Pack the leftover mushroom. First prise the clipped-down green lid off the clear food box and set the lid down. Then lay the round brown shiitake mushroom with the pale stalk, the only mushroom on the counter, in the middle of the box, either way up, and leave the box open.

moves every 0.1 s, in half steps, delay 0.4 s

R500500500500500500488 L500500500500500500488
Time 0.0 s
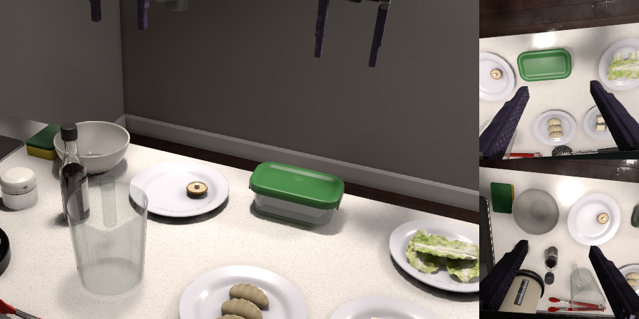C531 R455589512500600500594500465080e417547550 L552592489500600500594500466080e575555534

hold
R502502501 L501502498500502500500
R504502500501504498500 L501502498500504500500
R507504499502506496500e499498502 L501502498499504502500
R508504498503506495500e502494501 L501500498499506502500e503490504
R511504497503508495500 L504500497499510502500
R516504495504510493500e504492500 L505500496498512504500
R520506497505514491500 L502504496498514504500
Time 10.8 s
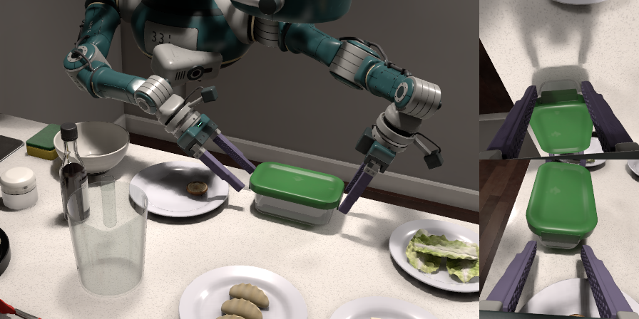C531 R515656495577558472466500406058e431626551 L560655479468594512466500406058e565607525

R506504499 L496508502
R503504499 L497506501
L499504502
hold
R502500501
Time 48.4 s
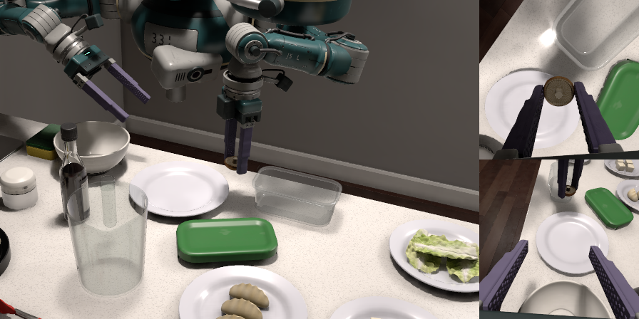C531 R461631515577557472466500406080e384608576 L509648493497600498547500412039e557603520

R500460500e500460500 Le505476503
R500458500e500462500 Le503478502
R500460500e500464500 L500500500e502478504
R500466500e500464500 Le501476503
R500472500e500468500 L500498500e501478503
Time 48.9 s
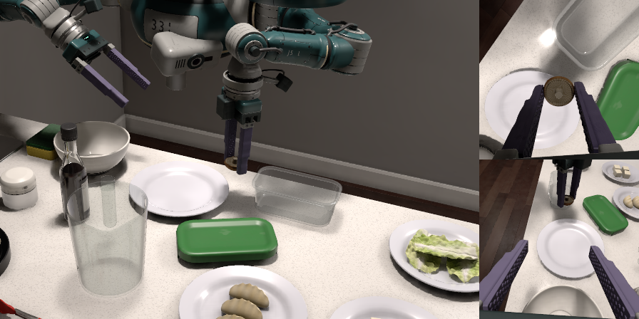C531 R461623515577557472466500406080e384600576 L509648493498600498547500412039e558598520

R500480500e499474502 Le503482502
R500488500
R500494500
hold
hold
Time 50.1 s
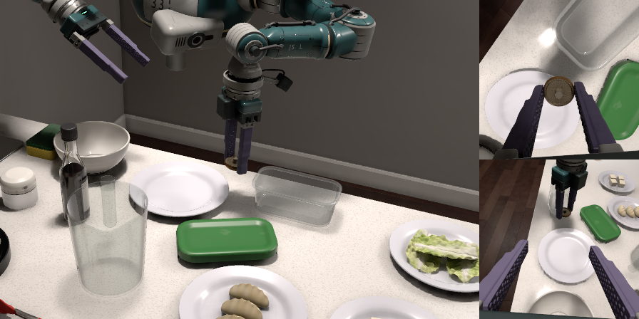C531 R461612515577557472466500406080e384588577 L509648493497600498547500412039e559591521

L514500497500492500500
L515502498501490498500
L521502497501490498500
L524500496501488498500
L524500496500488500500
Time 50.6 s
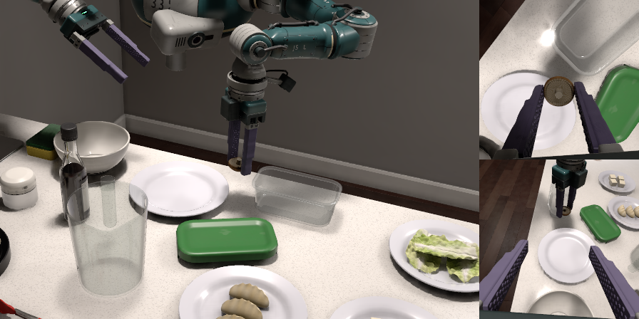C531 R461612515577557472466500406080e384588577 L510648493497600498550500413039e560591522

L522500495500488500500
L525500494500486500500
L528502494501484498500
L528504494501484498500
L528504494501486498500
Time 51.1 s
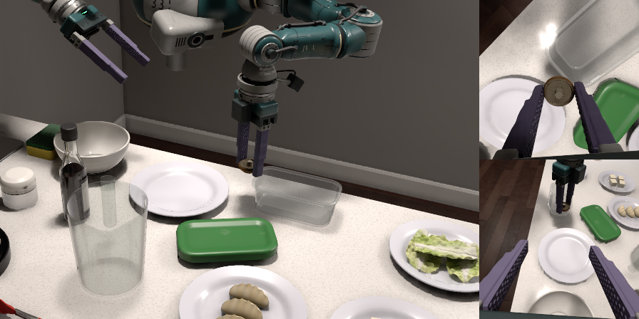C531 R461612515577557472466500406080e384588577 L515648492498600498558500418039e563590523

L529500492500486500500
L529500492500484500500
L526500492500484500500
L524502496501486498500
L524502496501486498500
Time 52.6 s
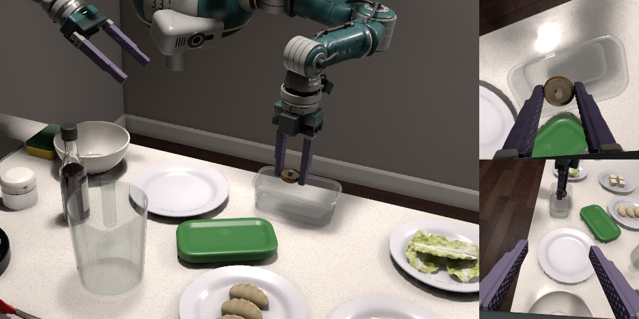C531 R461612515577557472466500406080e384588577 L535650487500600500584500445039e571590530

L504500498
hold
hold
hold
L500502500
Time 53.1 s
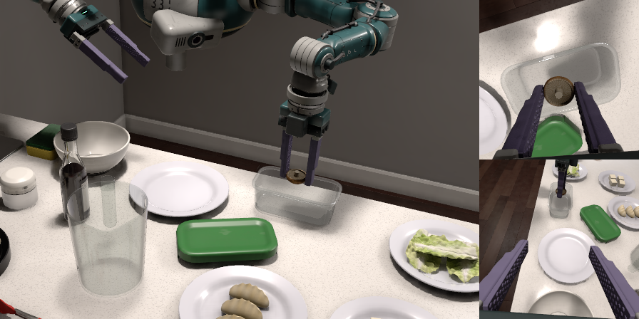C531 R461612515577557472466500406080e384588577 L537650487500600500587500450039e572590531

L500506500
L501510498
L501512498
L500516500
L500520500
L500522500
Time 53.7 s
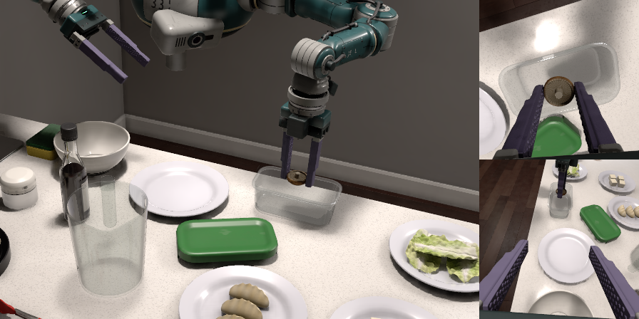C531 R461612515577557472466500406080e384588577 L538651487500600500586500450039e572590531

L500524500
L501524498
L501524498
L500522500
L497522501
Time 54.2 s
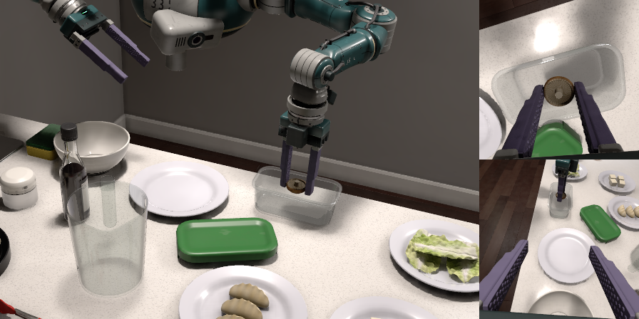C531 R461612515577557472466500406080e384588577 L538655486500600500586500450039e571591531

L498518499
L501516498
L503510499
L500506500
L500504500
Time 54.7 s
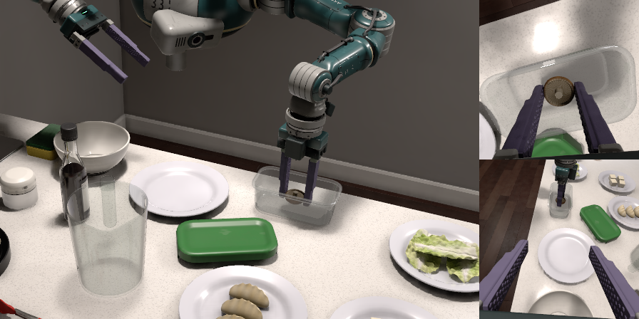C531 R461612515577557472466500406080e384588577 L538661486500600500586500450039e571593530

hold
hold
hold
hold
hold
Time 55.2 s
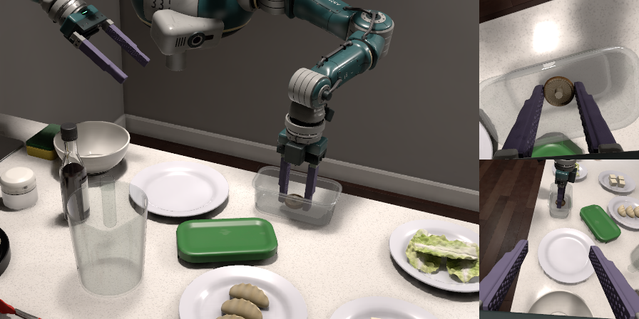C531 R461612515577557472466500406080e384588577 L538664486500600500586500450039e570594530

L500502500
L500504500
hold
L500504500
hold
L499504502
hold
L500502500
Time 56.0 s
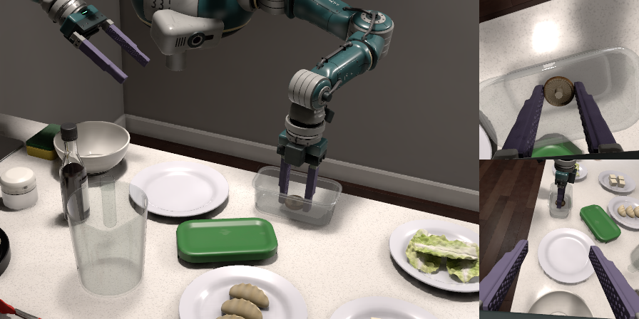C531 R461612515577557472466500406080e384588577 L538664486500600500586500450039e570594530

L501502498
L502502501
L502504501
L500504500
hold
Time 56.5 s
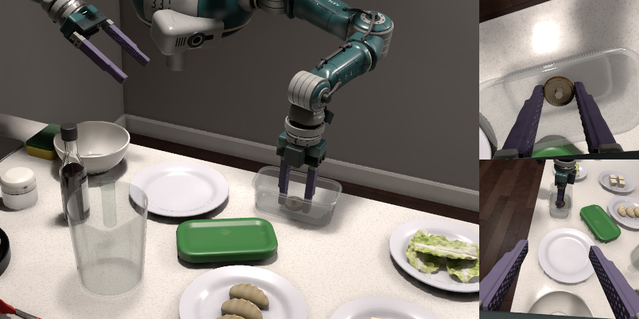C531 R461612515577557472466500406080e384588577 L538665486500600500586500450039e570594530

L500500500
hold
hold
hold
hold
hold
L500500500500500500519
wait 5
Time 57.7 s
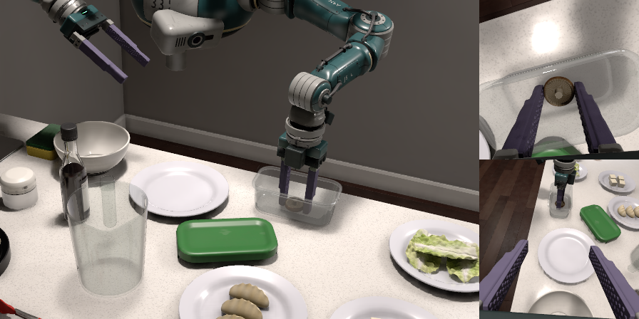C531 R461612515577557472466500406080e384588577 L538665486500600500586500450039e570594530

hold
L500498500
L500494500
L500490500
L502488501
L501484503
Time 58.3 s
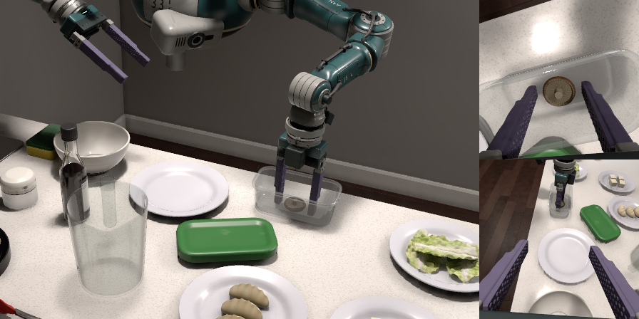C531 R461612515577557472466500406080e384588577 L538665486500600500586500450058e570594530

L499482502
L499478502
L500474500
L501472498
L498470499
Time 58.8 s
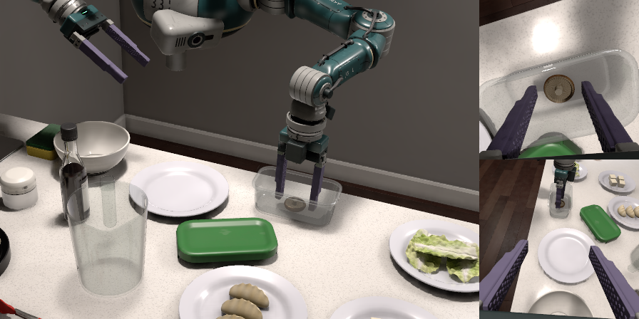C531 R461612515577557472466500406080e384588577 L538663487500600500586500450058e571594531

L498466499
L500464500
L501464498
L500464496500500500522
L503466495
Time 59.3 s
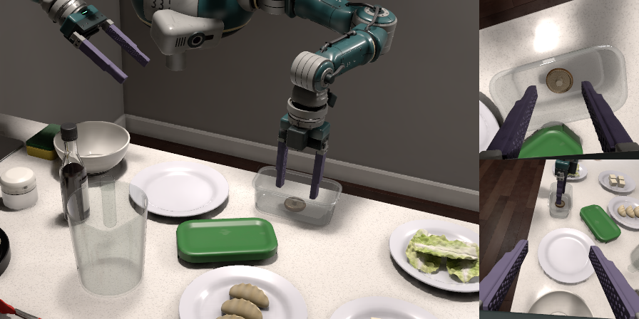C531 R461612515577557472466500406080e384588577 L538655487500600500586500450058e572592531

L506466494
L510468492
L512468491
L511468493
L511468493
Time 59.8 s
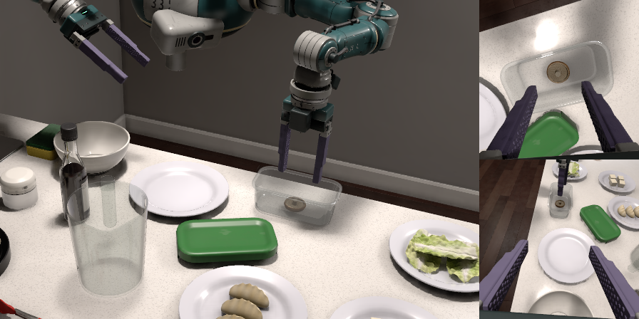C531 R461612515577557472466500406080e384588577 L538647486500600500586500450058e572589531

L512470491
L512472491
L511476493
L508480495
L507486497
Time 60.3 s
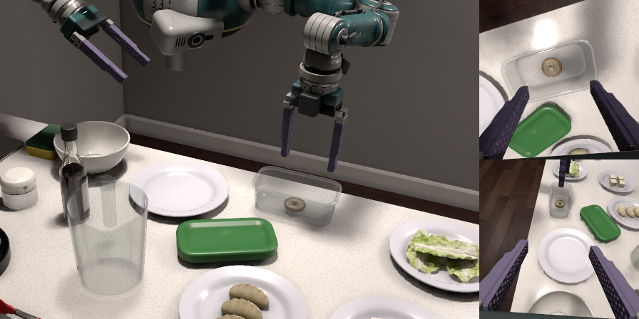C531 R461612515577557472466500406080e384588577 L541638484500600500586500450080e571587530

L505490496
L505494496
L504496498
hold
hold
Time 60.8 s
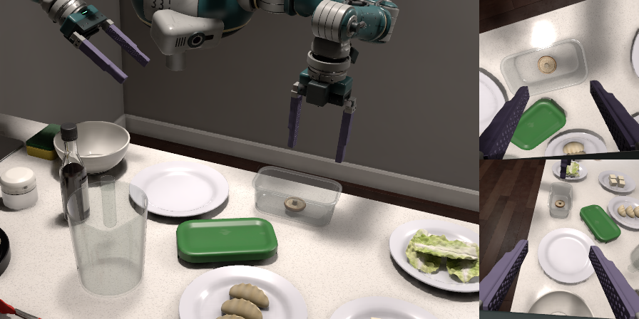C531 R461612515577557472466500406080e384588577 L544633482500600500586500450080e571586529

hold
hold
hold
hold
hold
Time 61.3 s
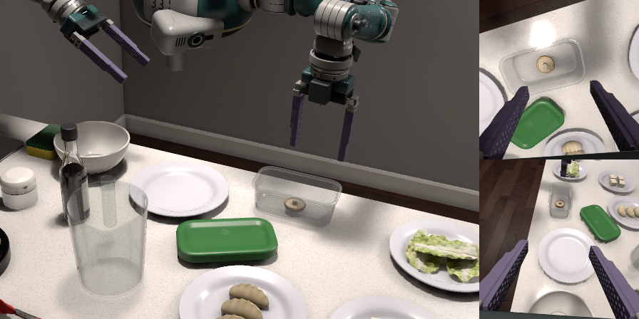C531 R461612515577557472466500406080e384588577 L544632482500600500586500450080e570586529

hold
hold
hold
hold
hold
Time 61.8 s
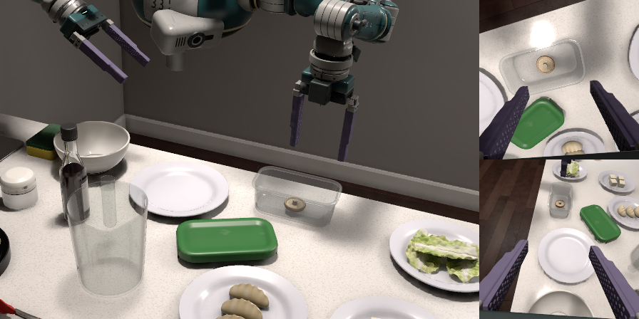C531 R461612515577557472466500406080e384588577 L544632482500600500586500450080e570586529

done
